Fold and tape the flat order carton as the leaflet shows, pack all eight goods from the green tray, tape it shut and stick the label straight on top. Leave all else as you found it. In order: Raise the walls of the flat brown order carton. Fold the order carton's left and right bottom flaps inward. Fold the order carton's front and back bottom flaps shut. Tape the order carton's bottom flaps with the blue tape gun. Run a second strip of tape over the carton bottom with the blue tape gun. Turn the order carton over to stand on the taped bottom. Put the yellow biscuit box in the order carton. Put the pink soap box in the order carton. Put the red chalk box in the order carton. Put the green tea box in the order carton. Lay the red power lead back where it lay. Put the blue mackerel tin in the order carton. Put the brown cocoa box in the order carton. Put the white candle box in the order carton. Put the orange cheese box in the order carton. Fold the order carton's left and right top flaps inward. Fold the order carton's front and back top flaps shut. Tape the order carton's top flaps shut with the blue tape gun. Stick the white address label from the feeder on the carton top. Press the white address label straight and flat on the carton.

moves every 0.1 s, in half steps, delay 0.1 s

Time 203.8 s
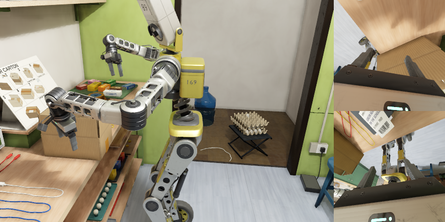C523 R424608652525589463533528590080e471585703 L398634490495597525431479569090e468587454

R531496587512470516500 L501490494483512513500
R531498587510470515500 L501492494483512513500
R529496586511472513500 L501490494483512513500
R531498582511472513500 L503488495483512513500
R531500578511474513500 L500490496484512512500
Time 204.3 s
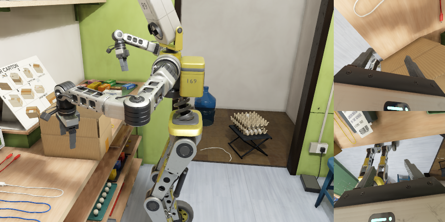C523 R431608674520595477507522597080e483580707 L398632489486598512441482579090e471584453

R535500576511476513500 L500490496484512512500
R537500572509476512500 L499490497484512512500
R541500570509476512500 L501490498486512513500
R540500567509478512500e570480499 L499492497486512513500
R542500563508478509500 L499492497485510510500
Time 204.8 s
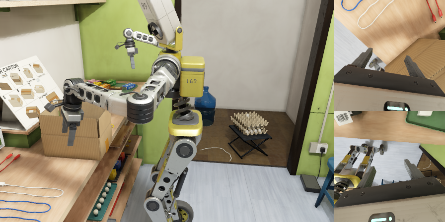C523 R442608694512599490482513597080e502574709 L398629488475597499452488587090e473582452

R541500561507480508500 L498490499487510511500
R539498557507482508500 L498490499487510511500
R541498553507482508500e558484487 L501492498488510509500
R539498552507482508500 L498494499488510509500
R537498549507484508500 L498494499488508509500
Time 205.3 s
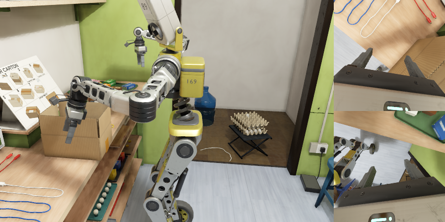C523 R453607710505600497463504593080e519569707 L398626487465593490462495592090e475581451

R532500541505488507500 L500496500491506508500
R518500524504492505500 L500498500495504504500
hold
hold
hold
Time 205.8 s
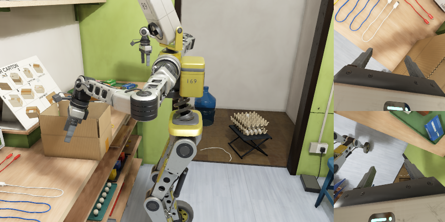C523 R458607717501600501456499590080e528567704 L398626487460591486466499594090e477579451

L500498500
B500500503
B500500509
B500500516
B500500523
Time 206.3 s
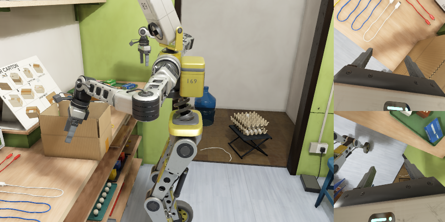C523 R456607716501600501454499589080e526567704 L399626485461591486464499593090e478579451

L501500498 B500500529
B500500535
R498500499 B500500541
B500500547
L501502498 B500500552
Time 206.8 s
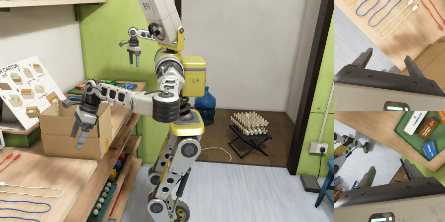C523 R438607708500600501443499582080e511567705 L413626472463591481452499588090e494579448

B500500557
B500500562
B500500567
R498500499 B500500570
B500500573
